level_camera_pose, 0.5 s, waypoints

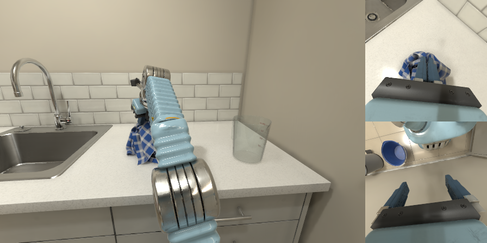R 353 262 -201, 0 100 0, -9 0 100, 94. L -160 182 596, -37 75 56, 80 -5 60, 7. Camera 1204, 0 29 96, 100 0 0
R588566200500600500491500600094 L460545399463575556580495560007

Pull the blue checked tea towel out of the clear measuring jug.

L449555409456572554577500564051
